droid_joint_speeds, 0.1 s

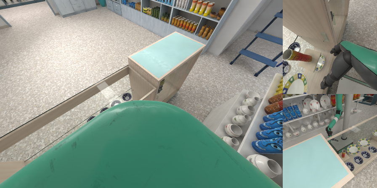R joints -26 -13 90 27 -60 28, 347 287 140, -49 54 -69, 85 12 -51, 119, tips 22 -14 152, 30 130 153, 6 130 155. Camera 76 52 1135, 36 40 -85, 75 -67 0

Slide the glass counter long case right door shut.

done
